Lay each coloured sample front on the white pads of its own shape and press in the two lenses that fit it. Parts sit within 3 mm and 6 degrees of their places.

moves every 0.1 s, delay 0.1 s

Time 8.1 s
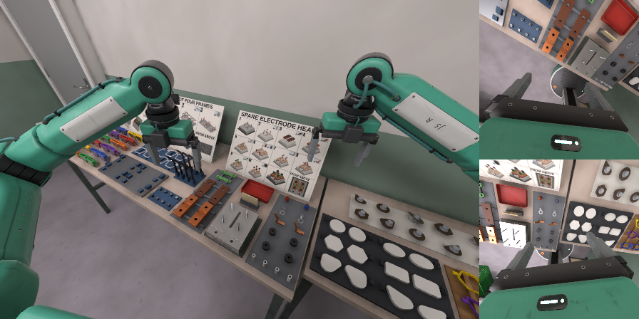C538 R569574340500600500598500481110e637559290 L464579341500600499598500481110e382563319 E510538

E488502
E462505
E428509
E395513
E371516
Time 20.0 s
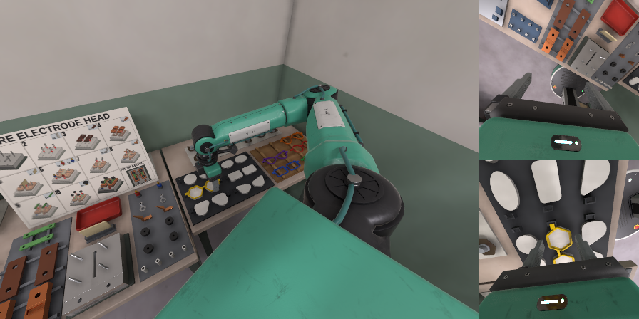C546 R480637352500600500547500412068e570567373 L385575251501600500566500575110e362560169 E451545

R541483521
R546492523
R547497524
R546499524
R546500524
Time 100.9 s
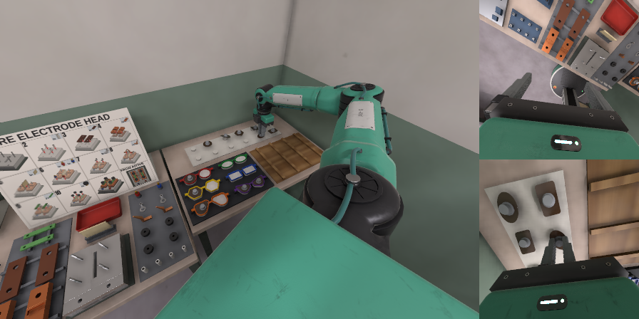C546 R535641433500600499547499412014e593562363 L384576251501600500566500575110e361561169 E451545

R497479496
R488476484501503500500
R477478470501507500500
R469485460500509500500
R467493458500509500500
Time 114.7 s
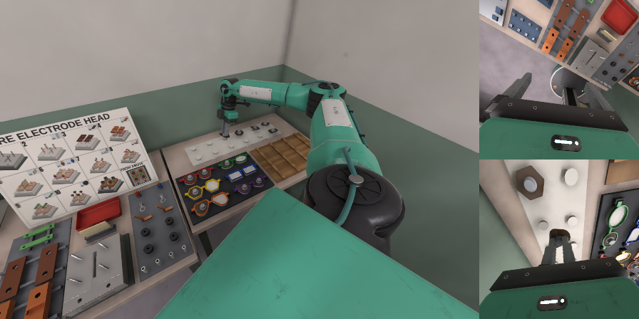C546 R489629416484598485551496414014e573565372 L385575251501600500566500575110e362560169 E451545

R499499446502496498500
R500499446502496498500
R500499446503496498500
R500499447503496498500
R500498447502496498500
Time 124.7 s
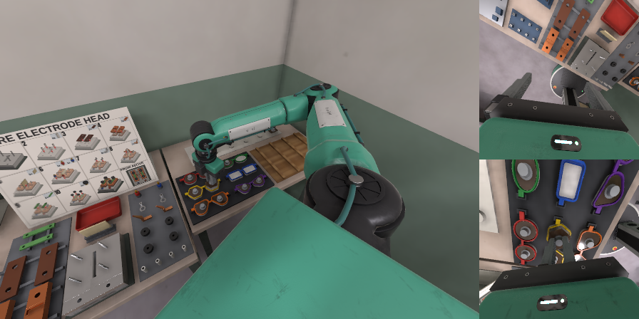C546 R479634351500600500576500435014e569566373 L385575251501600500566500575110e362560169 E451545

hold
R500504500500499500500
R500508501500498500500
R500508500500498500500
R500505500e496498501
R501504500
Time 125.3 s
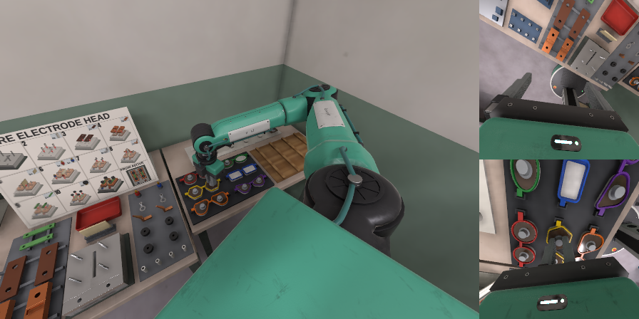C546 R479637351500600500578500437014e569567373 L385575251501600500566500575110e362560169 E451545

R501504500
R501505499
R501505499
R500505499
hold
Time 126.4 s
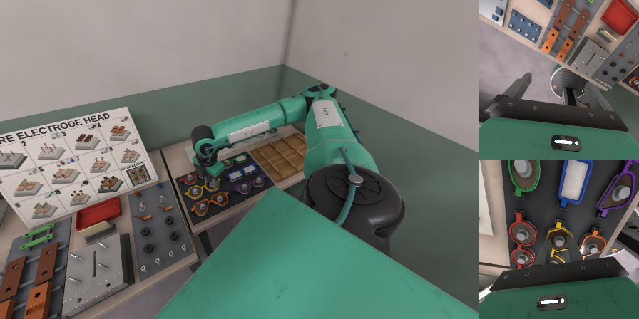C546 R479639352500600500578500437032e568566373 L384575251501600500566500575110e362560169 E451545

R501497499
R500488500
R501479503500500500504
R508473515500502500500
R515473528500505500500
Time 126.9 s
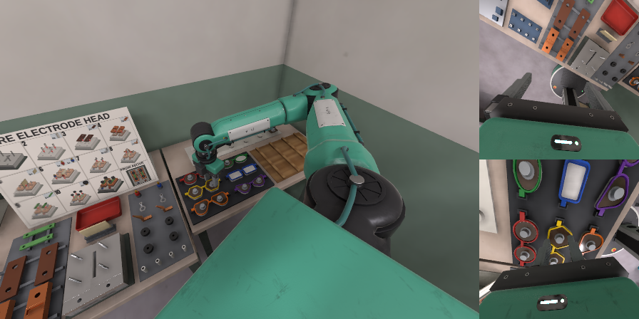C546 R479634352500600500578500437036e569565373 L385575251501600500566500575110e362560169 E451545

R521482539500506500500
R523491545500505500500
R524497547500505499500
R524499547501506499500
R524500547501506500500
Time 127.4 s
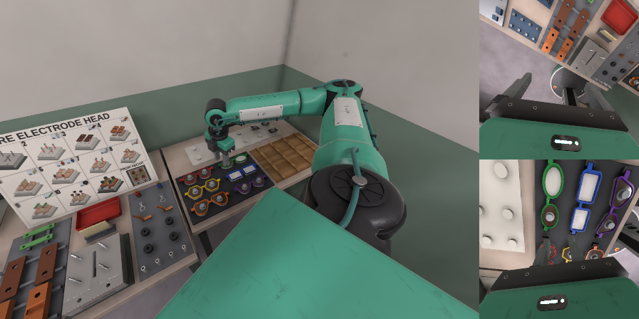C546 R489626373500600500572500430036e582562369 L384575251501600500566500575110e361560169 E451545

R524499547501505500500
R524499547500505500500
R523499547500505500500e505497498
R524499547501506500500e502497499
R523499546501505500500e500498500
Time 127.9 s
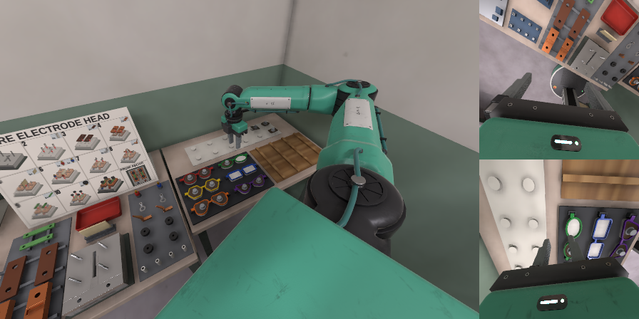C546 R502627398500600499564499423036e589561365 L384575251501600500566500575110e361560169 E451545

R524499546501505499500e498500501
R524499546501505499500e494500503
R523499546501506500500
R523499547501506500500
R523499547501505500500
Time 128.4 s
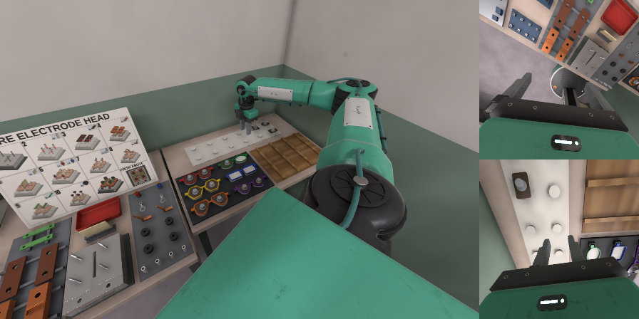C546 R515627423500600500556500417036e588560366 L384575251501600500566500575110e362560169 E451545

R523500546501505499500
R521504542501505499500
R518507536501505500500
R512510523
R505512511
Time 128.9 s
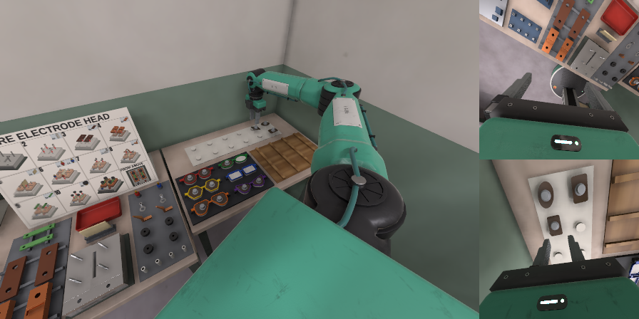C546 R527629447500600500548500412036e580562369 L384575251501600500566500575110e362560169 E451545

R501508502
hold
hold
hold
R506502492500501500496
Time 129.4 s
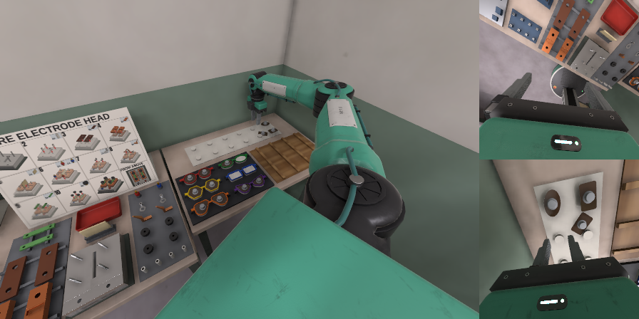C546 R528633450500600500548500412036e577564370 L384575251501600500566500575110e362560169 E451545

R512506485
R516507481500500500500
R515506480
R515506481
R514507482
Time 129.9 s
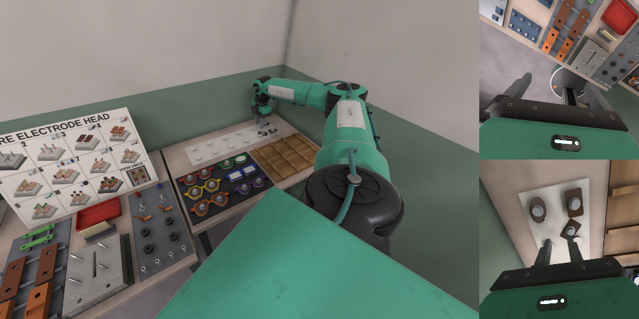C546 R534636443500600500547500412032e586563367 L384575251501600500566500575110e361560169 E451545

R508509489
R503509495
R500507498
R500504499500500500468
R500500499
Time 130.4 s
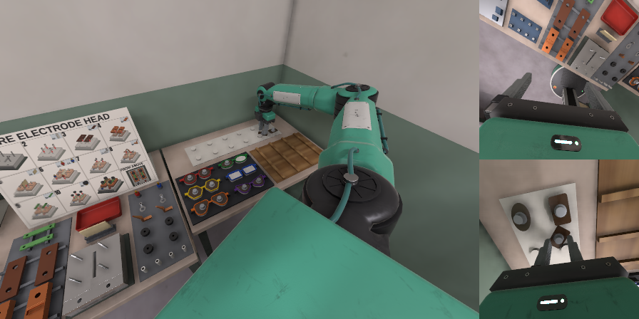C546 R538641438500600500547500412032e591563364 L384575251501600500566500575110e361560169 E451545

hold
R500497499
hold
hold
R500497499
R500487498
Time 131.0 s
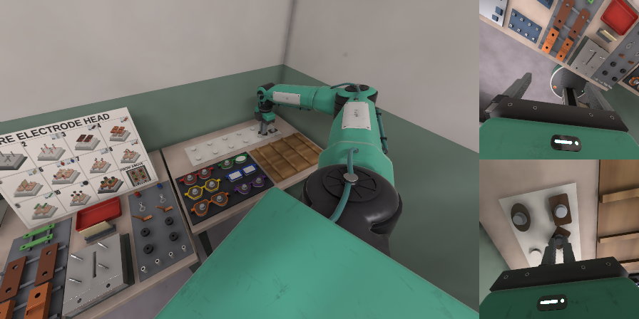C546 R538641439500600500547500412014e591563364 L384575251501600500566500575110e361560169 E451545

R499477496500499500500
R492471482500495500500
R484473466500490500500
R479481454500487500500
R477491449499487500500
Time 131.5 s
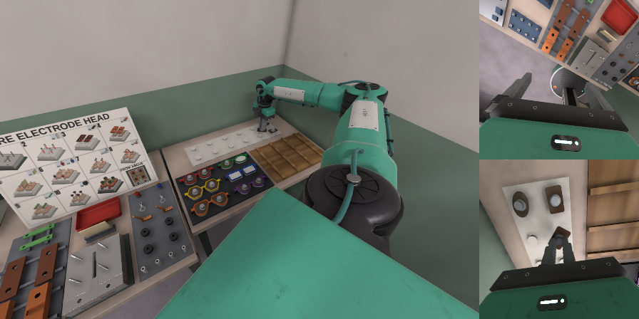C546 R534631432500600501554501416014e596561361 L384575251501600500566500575110e361560169 E451545

R476498447499487500500
R475500447499487500500
R475499447499487500500
R475499447499487500500
R476499446499487500500
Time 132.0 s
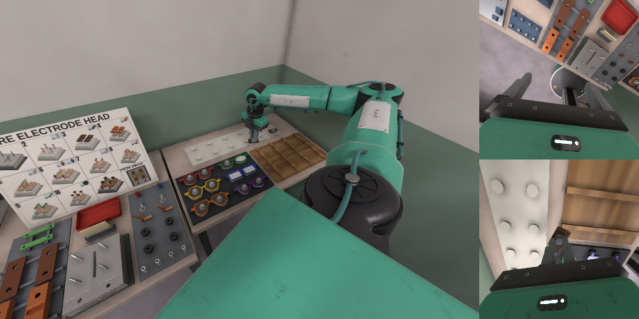C546 R521629405500600501572500431014e601560358 L384575251501600500566500575110e361560169 E451545

R476500446499487501500
R475500447500487501500
R475500448500487500500e487501509 Le499501501
R477502451499487500500e484502511
R480505456499488500500e483502511
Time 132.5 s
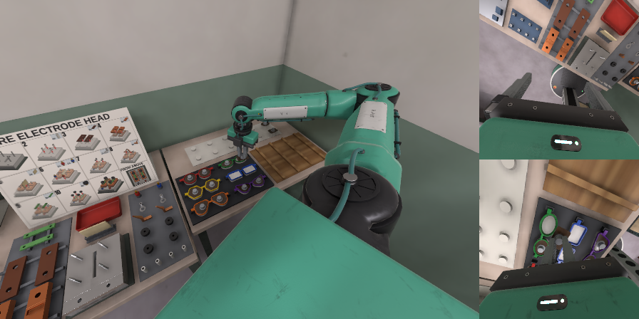C546 R508630378500600501587500450014e599560360 L384576251501600500566500575110e361560169 E451545

R487510469499492500500
R493511483
R498508493
hold
hold
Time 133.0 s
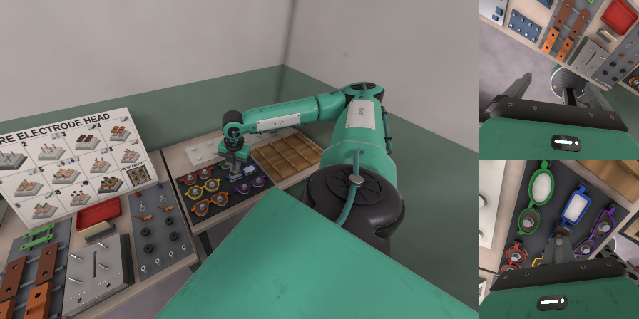C546 R501634365500600500592500461014e593561363 L384575251501600500566500575110e362560169 E451545

hold
R500504498500499500500
R500509497
R500509498
R501506499
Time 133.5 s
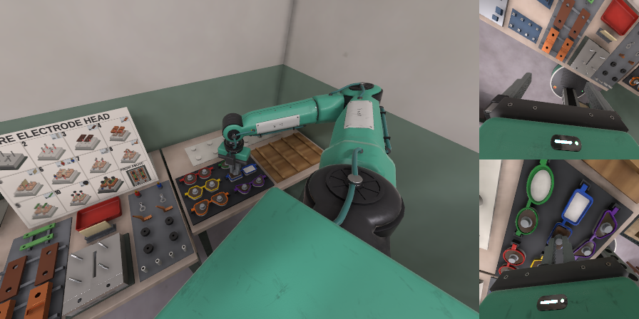C546 R501636364500600500592499461014e593562363 L384575251501600500566500575110e362560169 E451545

R501504499
R500504498
R500504499
R500505499500499501500
hold
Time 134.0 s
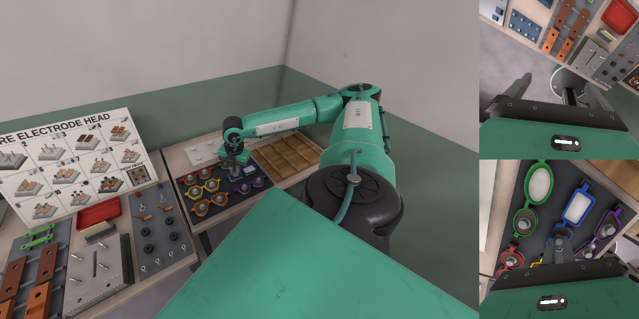C546 R501638364500600500592500461014e592562364 L384575251501600500566500575110e361560170 E451545

R500506499500500500500
hold
hold
R501503499
R501502499500500500518
R500501499
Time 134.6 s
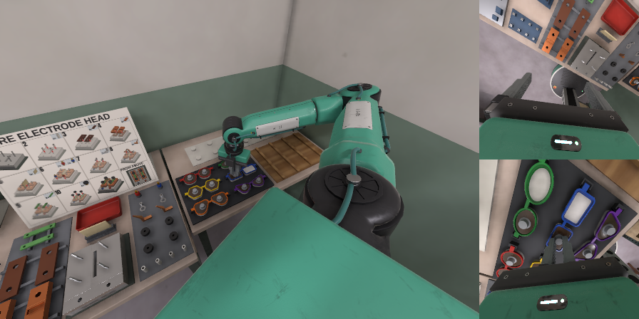C546 R501638365500600500592500462014e592562364 L384576251501600500566500575110e361560170 E451545

R500499499
hold
R501496499
R501488500
R503479503500500500504
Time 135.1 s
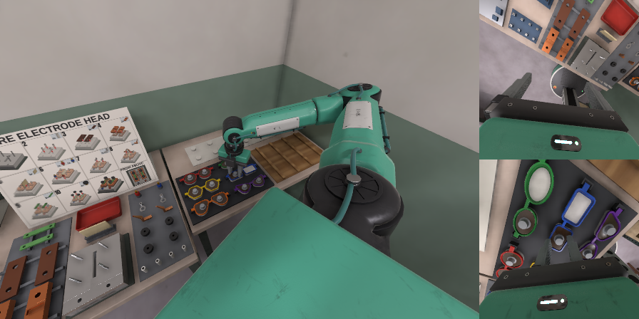C546 R501638364500600500592500462032e593562364 L384575251501600500566500575110e361560169 E451545

R512475517500504500500
R521477532500509500500
R528485541500512500500
R530493545500512500500
R530498546500512500500
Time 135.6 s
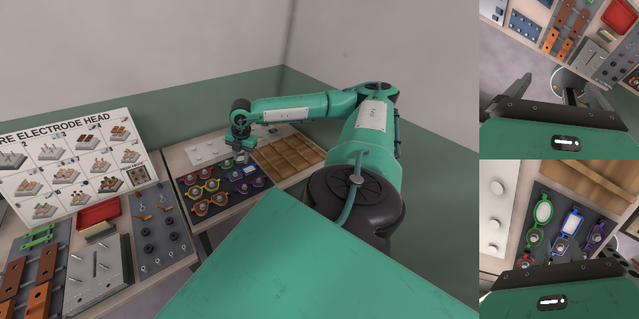C546 R509628376500600500588500452036e600559359 L384575251501600500566500575110e361560170 E451545

R530499546500512500500
R530500546501511499500
R530499545501511499500
R530499545501512500500
R530499546501512500500
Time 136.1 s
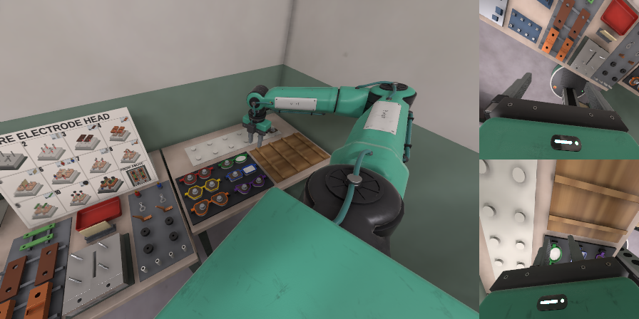C546 R525628401500600500575500434036e606558355 L384575251501600500566500575110e361560169 E451545

R530499546501511500500
R530499545501511500500
R530499545501512500500
R529499545501512499500
R528503542500511499500
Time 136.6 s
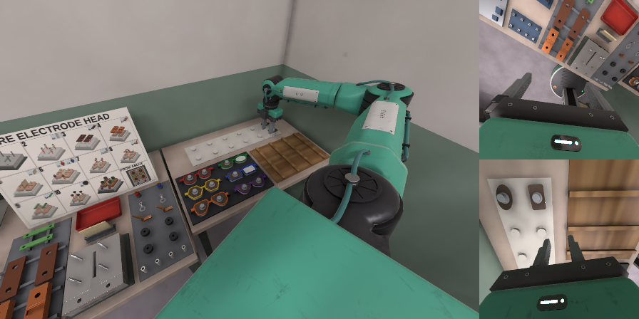C546 R542628425499600500559500420036e604559356 L384575251501600500566500575110e361560169 E451545

R524507537501510499500
R516510525501507500500e486502510
R508511512e490501508
R503507503e495500504
hold
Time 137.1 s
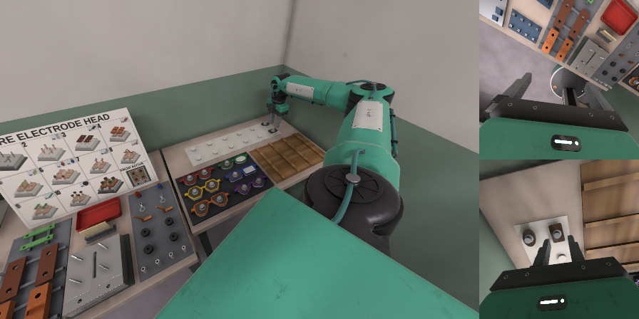C546 R553633442499600499547500412036e597561360 L384576251501600500566500575110e361560169 E451545

hold
hold
hold
hold
R498506500500500500496
R497513501
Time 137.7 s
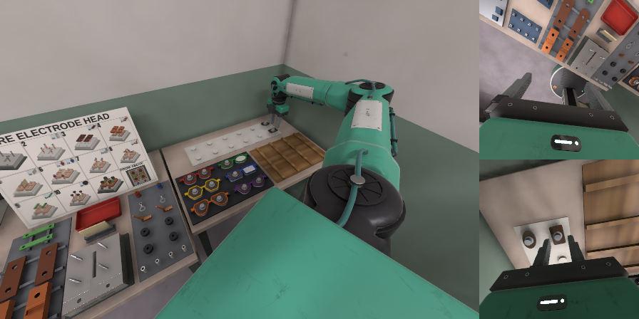C546 R553633442500600500547500412035e597560361 L384575251501600500566500575110e361560169 E451545

R498514501
R499511500
R500507499
R500503498501500500468
hold
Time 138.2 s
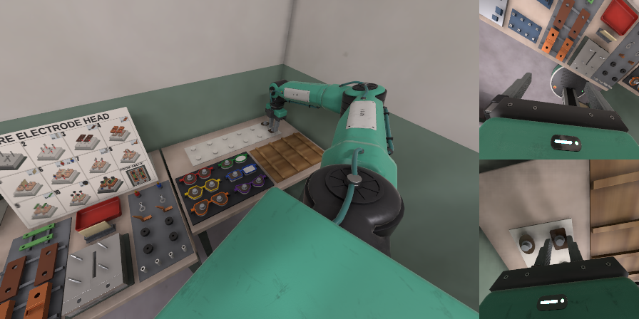C546 R552640443500600500547500412021e595562362 L384575251501600500566500575110e361560169 E451545

hold
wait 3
R500497499
R500489499
R498479496
R491475481
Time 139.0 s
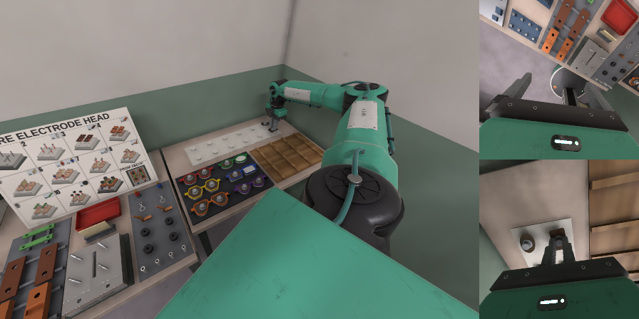C546 R552637442500600500547500412014e595561362 L384575251501600500566500575110e361560169 E451545

R483477464500501500500
R479485454
R477493451
R476498450499501500500
R476499450
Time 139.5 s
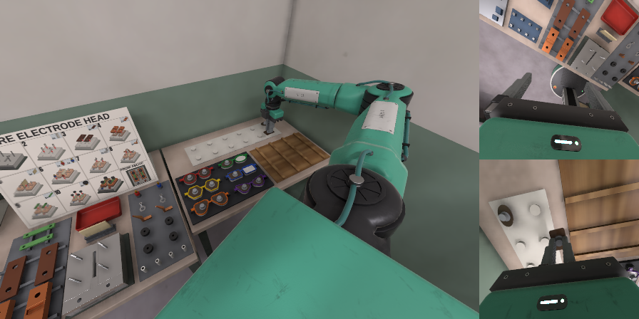C546 R542630423500600501546501411014e604559356 L384575251501600500566500575110e361560169 E451545

R476499450499501501500
R476499450
R476499449500501500500
R476499449500502500500
R476500450
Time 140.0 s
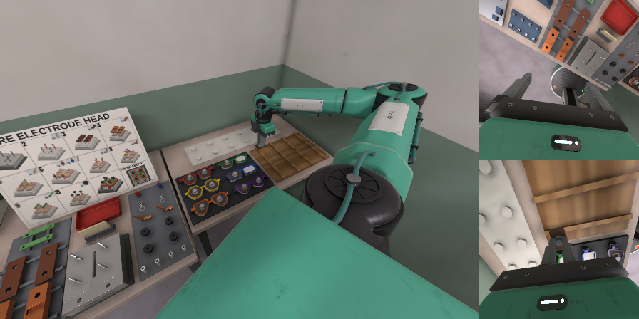C546 R529630397500600501544501410014e609557352 L384575251501600500566500575110e361560169 E451545

R476500451
R478503454499501501500
R481506459
R487509472
R493511485
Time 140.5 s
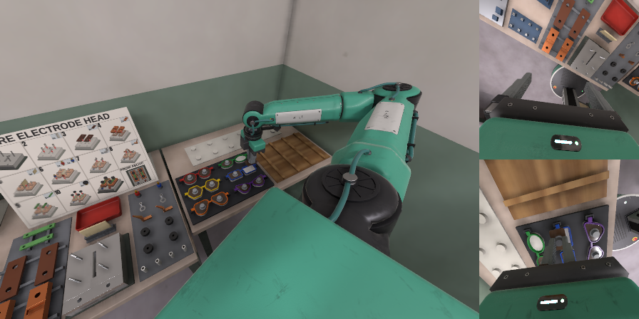C546 R517632374500600500542501409014e608558353 L384575251501600500566500575110e361560170 E451545

R498507494
R500502498
hold
hold
R501503500
R501507501
